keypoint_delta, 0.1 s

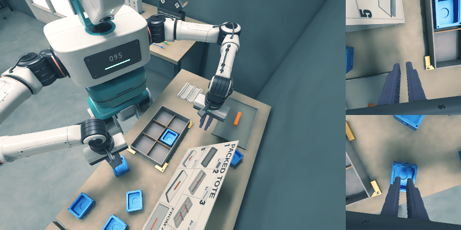R -199 672 215, 0 100 0, -87 0 -50, 13. L 169 647 379, 0 100 0, -86 0 51, 13. Base. Camera 1629, 4 83 56, 100 -4 0

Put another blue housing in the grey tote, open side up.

R500508500 L500500500496500502504500497 B500500500
